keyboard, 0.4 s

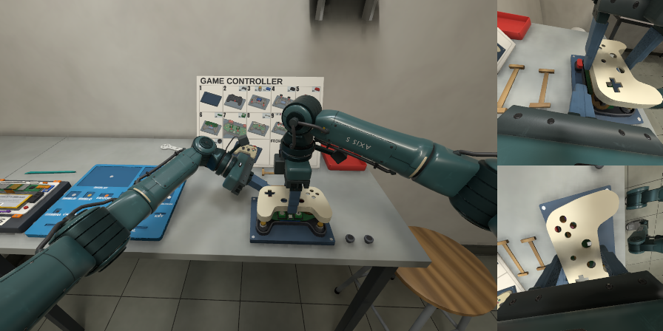R 101 371 392, 1 100 0, -4 0 -100, 69. L 58 401 446, 85 48 -20, -23 1 -97, 0. Base. Head 0 36. Camera 448, 0 58 81, 100 0 0

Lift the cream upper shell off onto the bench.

R> d2 r2 x10
